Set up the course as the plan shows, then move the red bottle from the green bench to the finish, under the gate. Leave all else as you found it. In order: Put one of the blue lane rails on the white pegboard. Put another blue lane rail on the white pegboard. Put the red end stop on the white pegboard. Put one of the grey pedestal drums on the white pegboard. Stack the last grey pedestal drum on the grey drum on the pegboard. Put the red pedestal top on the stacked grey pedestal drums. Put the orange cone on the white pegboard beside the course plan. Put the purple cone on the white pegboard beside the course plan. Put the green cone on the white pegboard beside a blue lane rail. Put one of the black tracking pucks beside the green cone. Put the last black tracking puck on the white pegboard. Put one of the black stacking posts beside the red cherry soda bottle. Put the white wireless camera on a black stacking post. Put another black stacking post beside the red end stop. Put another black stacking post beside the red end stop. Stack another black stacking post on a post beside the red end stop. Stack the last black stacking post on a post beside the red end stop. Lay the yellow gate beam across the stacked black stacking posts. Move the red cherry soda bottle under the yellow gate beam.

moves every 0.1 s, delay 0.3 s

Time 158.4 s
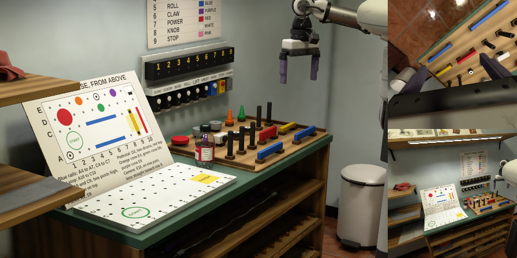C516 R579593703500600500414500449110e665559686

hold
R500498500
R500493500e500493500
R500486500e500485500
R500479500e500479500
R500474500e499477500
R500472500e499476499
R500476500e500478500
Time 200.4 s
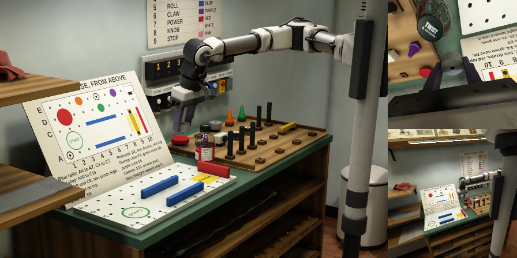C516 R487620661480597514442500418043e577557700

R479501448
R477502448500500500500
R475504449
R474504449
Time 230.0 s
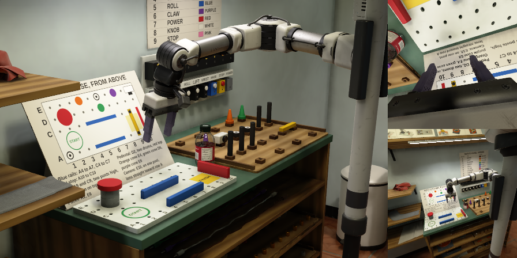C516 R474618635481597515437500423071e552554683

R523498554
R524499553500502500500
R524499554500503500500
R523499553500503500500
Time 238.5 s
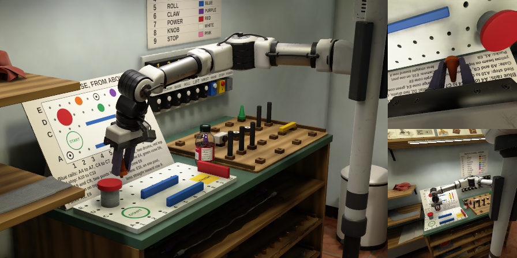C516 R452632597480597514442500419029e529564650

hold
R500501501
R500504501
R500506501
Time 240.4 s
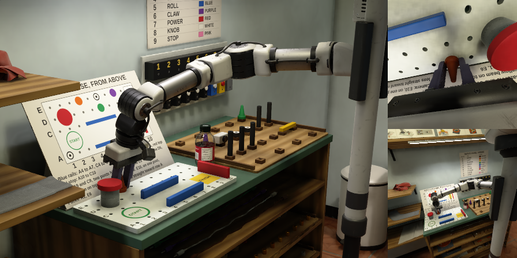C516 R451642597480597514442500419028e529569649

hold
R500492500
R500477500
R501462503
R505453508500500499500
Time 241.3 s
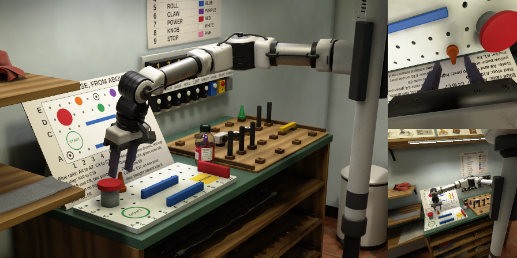C516 R452629598480597514442500418048e530562652

R530491544498500496500
R531497546497500496500
R531499546497500496500
R531500547497500496500
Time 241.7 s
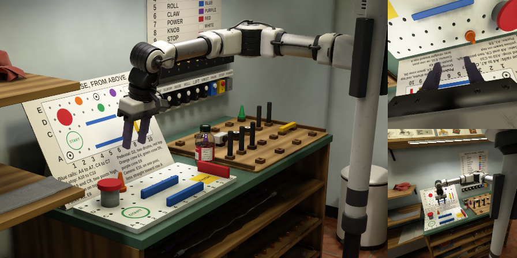C516 R461616612483598511442500418048e538556667

R530500546498500496500
R530500546498500496500
R530500546498500496500
R531500546498500496500e539506525
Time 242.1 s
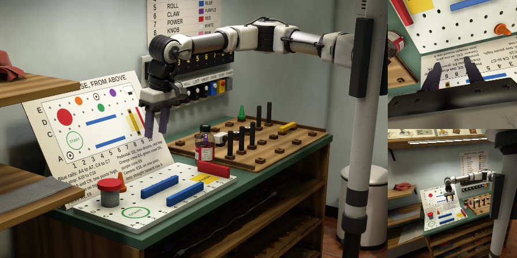C516 R473615631488599508442499418048e552556683

R531500546498500496500e539505522
R531500546497500496500
R530499546498500497500
R530501545498500497500
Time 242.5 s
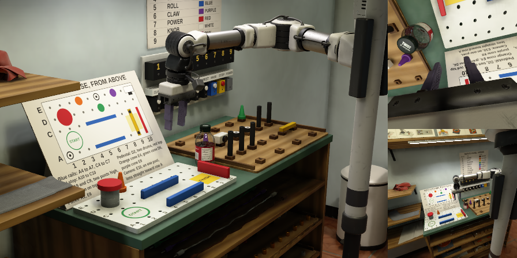C516 R486615650493600505443500418048e567556695

R529506544498500497500
R527514542498500497500
R520521532
R511524517
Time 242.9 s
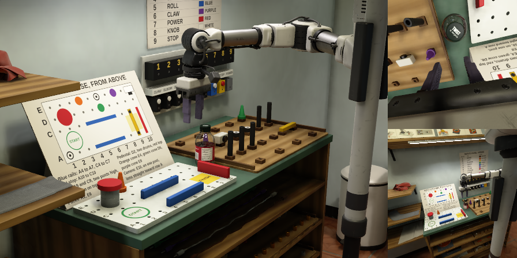C516 R498615669497600502443500418048e584557702

R504520505
hold
hold
R500500500
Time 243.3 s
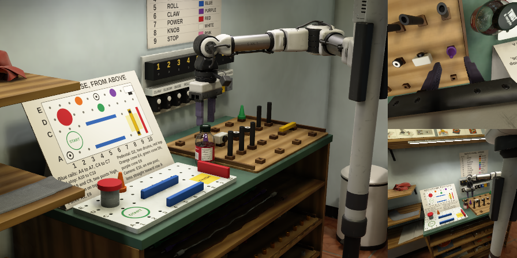C516 R506622682500600500443500418048e594561705

hold
R500506500
R500515500
R500525499
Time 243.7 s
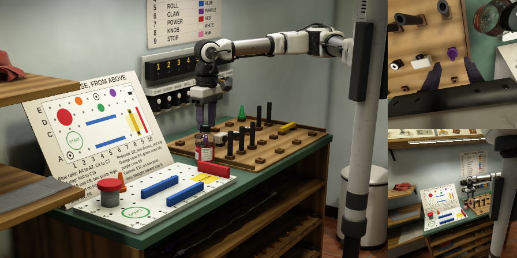C516 R507625682500600500443500418048e594562705

R500531499
R499530499
R500525500
R500516500
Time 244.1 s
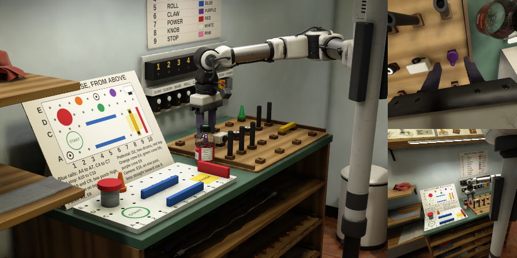C516 R506632682500600500443500418048e594565705

R500507500
R500502500
hold
hold
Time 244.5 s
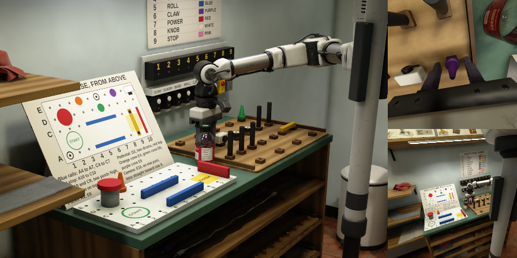C516 R506641682500600500443500418048e594570705

R500500500500500500460
R500500500500500500460
R500500500500500500460
hold
R500500500500500500460
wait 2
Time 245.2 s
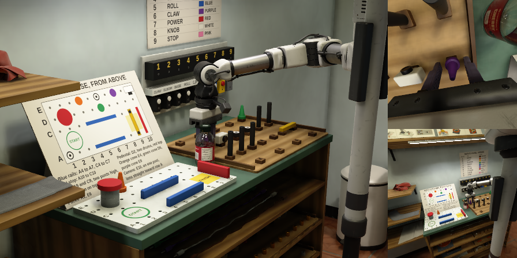C516 R506641682500600500443500418040e594570705

hold
R500487500e500498500
R497474498
R488465490
R477464480
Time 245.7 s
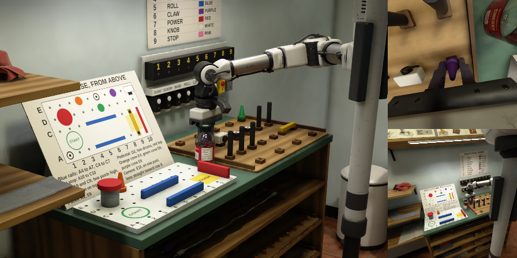C516 R506641682500600500443500418029e594570705

R467469471
R462476466
R461483461
R463488457
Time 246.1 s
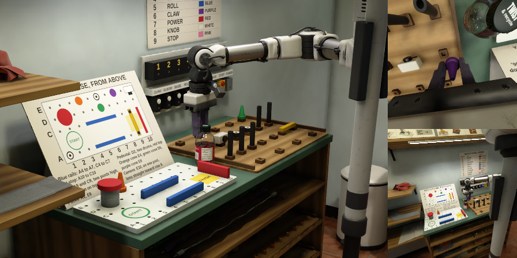C516 R500627677500600500443500418029e589565704

R468496453
R473501450
R480508447500501500500
R485514447
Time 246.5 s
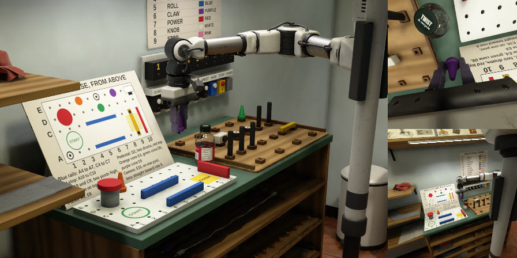C516 R485621660500600500443500418029e571561697

R488523451
R490529458
R494531473
R498528488
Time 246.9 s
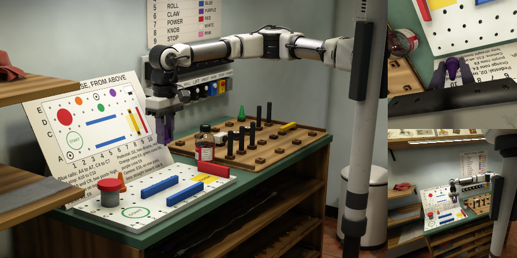C516 R477625638501600500442501419029e556562687

R500517497
hold
R500500500
hold
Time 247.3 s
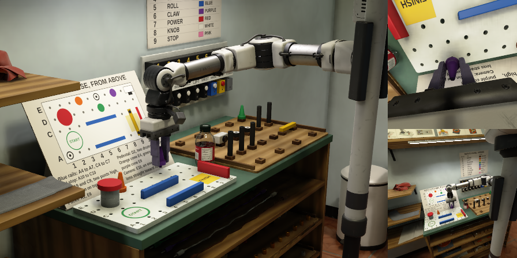C516 R475637629501600500442500419029e549568681

hold
R500502501
R500505501
R500506501
R500506501
R500506500
